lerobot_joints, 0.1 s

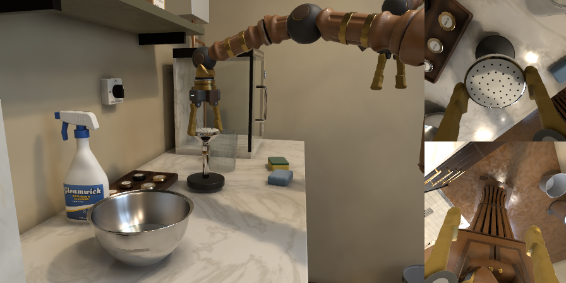R joints 135 6 75 111 130 69 -89, 298 41 319, 0 -1 -100, 0 -100 1, 100. L joints 109 11 -37 43 33 -71 153, 594 474 186, -1 0 -100, 14 -99 0, 88. Torso joints 531. Camera -249 924 349, 85 -48 -21, -49 -87 0
{"right_j1.pos": 134.9, "right_j2.pos": 6.1, "right_j3.pos": 75.0, "right_j4.pos": 111.2, "right_j5.pos": 130.2, "right_j6.pos": 69.3, "right_j7.pos": -88.7, "right_grip.pos": 100, "left_j1.pos": 108.7, "left_j2.pos": 11.4, "left_j3.pos": -36.5, "left_j4.pos": 42.9, "left_j5.pos": 33.1, "left_j6.pos": -71.2, "left_j7.pos": 153.0, "left_grip.pos": 88, "t1.pos": 531.3}

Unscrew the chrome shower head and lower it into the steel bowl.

{"right_j1.pos": 135.1, "right_j2.pos": 6.3, "right_j3.pos": 75.0, "right_j4.pos": 111.9, "right_j5.pos": 130.1, "right_j6.pos": 69.0, "right_j7.pos": -88.3, "right_grip.pos": 100, "left_j1.pos": 110.7, "left_j2.pos": 10.7, "left_j3.pos": -36.9, "left_j4.pos": 44.5, "left_j5.pos": 32.8, "left_j6.pos": -71.7, "left_j7.pos": 152.8, "left_grip.pos": 80, "t1.pos": 531.7}
